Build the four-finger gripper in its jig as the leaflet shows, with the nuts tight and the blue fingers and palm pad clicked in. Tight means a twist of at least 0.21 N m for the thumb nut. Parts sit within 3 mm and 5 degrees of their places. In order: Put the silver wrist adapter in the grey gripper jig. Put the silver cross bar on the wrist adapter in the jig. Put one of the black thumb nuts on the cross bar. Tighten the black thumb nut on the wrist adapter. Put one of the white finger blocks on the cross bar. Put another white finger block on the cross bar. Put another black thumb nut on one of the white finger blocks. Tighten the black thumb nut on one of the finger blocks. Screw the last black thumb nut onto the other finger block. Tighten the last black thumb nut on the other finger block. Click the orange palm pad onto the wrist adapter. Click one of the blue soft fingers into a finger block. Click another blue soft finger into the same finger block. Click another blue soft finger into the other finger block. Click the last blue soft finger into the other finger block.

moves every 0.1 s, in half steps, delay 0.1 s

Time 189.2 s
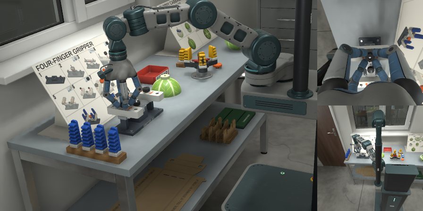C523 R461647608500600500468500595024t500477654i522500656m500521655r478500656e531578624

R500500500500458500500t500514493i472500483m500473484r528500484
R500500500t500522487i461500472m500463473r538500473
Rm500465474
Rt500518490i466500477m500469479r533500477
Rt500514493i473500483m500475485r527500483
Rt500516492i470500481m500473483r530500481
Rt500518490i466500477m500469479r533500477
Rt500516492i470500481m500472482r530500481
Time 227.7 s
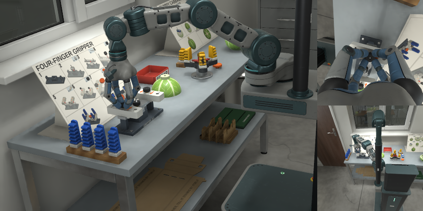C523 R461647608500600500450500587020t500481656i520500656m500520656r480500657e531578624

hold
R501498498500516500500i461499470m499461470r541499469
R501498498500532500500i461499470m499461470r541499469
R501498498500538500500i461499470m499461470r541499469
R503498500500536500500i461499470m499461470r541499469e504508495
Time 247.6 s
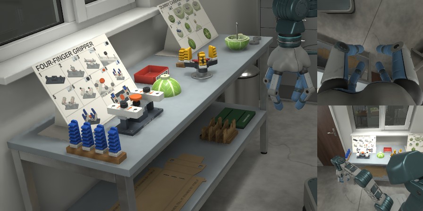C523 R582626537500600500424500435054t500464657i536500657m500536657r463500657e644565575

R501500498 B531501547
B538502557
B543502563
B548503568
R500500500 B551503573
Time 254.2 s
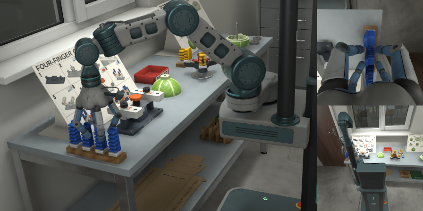C523 R443653564500600500404500473049t500466657i534500658m500534658r466500657e512570576

R501528498
R500512500
hold
R500500500
Rt500505500i495500500m500495500r505500500
hold
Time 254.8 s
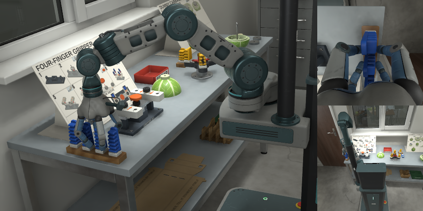C523 R443659564500600500404500473049t500466657i534500658m500534658r466500657e511573576

Rt500505500i495500500m500495500r505500500
Rt500505500i495500500m500495500r505500500
Rt500505500i495500500m500495500r505500500
Rt500499500i499500500m500498500r502500500
Rt500510495i483500492m500483492r516500492
Rt500522489i467500481m500467481r532500482
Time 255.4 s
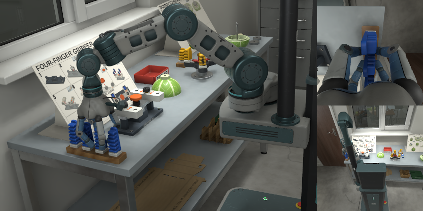C523 R443659564500600500404500473037t500472658i528500658m500528658r472500658e511573576

Rt500529483i457500470m500457470r542500471
Ri458500471m500459471r541500472
Rt500527485i459500472m500459472
Rr540500473
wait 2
R502480501
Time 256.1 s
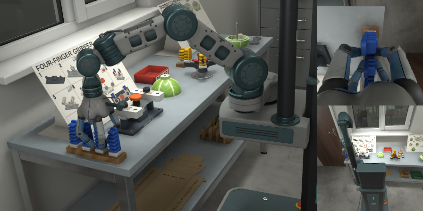C523 R443659564500600500404500473032t500475656i526500657m500526657r475500656e511573576

R502456501
R502432501
R502420504500504500500
R511420521500524500500
R524426537500546500500
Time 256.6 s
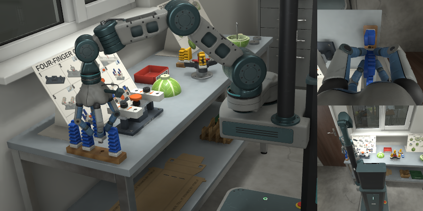C523 R443647564500600500403500474032t500475656i526500657m500525657r475500656e514569577

R536440556500570500500
R544456568500584500500
R549468572500592500500e548476518
R549476572498594499500e548482518
R549482572500594497500e544484517
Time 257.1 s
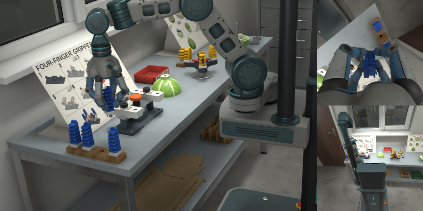C523 R453632579499600500407499538032t500475656i526500657m500525657r475500656e526560582

R547486573501594498500
R547490573501592498500
R547492573500592500500
R547496573500594500500
R549498572501594498500
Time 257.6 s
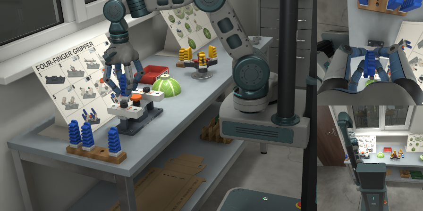C523 R466629599499600500469500595032t500475656i526500657m500525657r475500656e537556587

R547500573501594498500
R547502573501594498500
R547506573501592498500
R546508572500590500500
R543512567500586500500
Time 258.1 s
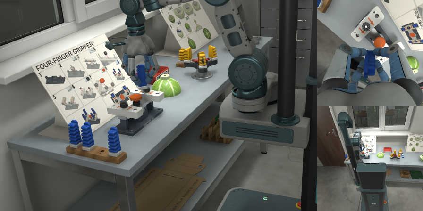C523 R479629618500600501553499585032t500475656i526500657m500525657r475500656e544553590

R541514560501578498500
R532516549501564498500e504504511
R527518539501550498500e505508510
R517520526501532498500
R508520512500516500500
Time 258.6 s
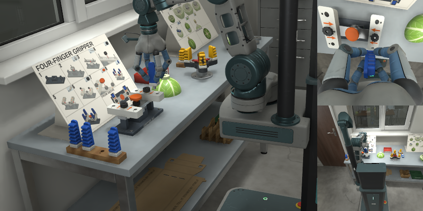C523 R488634633501600500594499534032t500475656i526500657m500525657r475500656e546553594

R502514504502506501500
R502506501
hold
hold
R500504500500500497500
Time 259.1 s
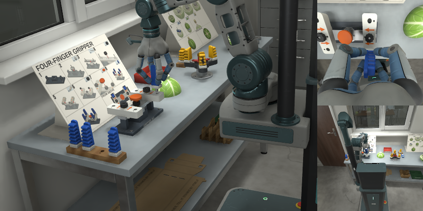C523 R489637635501600501596499527032t500475656i526500657m500525657r475500656e546553594

R500508500
R500512500
R501514498
R500516500t500526486
R500518500
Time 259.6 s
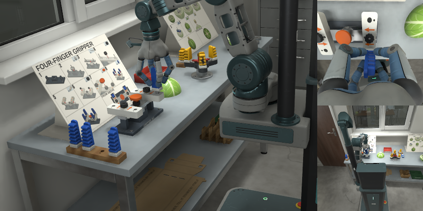C523 R489640635502600501596498527032t500475656i526500657m500525657r475500656e545554595

R500518500
R500516500
R500516500
R500520500
R499520502
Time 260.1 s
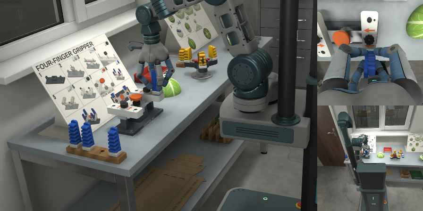C523 R490642635502600501596498527032t500475656i526500657m500526657r474500656e544554595

R497516500
R497506500
R499494502498498499500
R499492502t500527485
hold
hold
